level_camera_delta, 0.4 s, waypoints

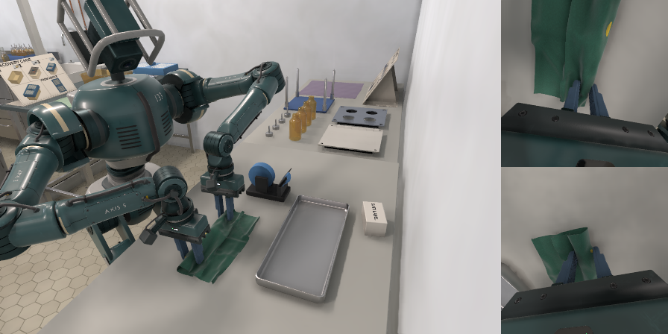R -165 544 575, 8 100 6, -91 5 41, 30. L -96 545 732, 1 100 -9, -91 5 41, 19. Base. Camera 1440, -2 48 88, 100 5 0

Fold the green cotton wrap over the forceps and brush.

R500499499500500500498 L500500500499500500496 B500500500
